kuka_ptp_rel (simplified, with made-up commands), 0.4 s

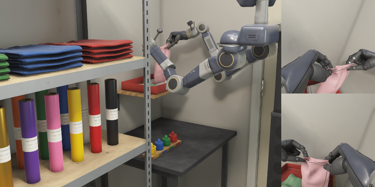R joints 10 61 -2 88 26 -84 21, 658 -169 1291, 41 50 -76, 91 -16 39, 0, tips 15 38 125, 23 50 125, 4 50 126, -10 43 56, -22 42 51. L joints 1 64 -19 61 67 -55 19, 675 -75 1278, 0 -89 -45, -93 17 -32, 0, tips 15 -42 122, 23 -55 124, 5 -53 124, -10 -43 56, -22 -41 51. Torso joints 674. Base. Camera -527 1656 1490, 59 -77 -22, -79 -61 -2

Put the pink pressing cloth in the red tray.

R: PTP_REL {A1 -0.04, A2 -2.64, A3 -0.08, A4 4.01, A5 0.00, A6 -1.88, A7 0.76}
L: PTP_REL {A1 1.13, A2 -3.81, A3 -0.37, A4 5.21, A5 -1.16, A6 -0.53, A7 1.44}
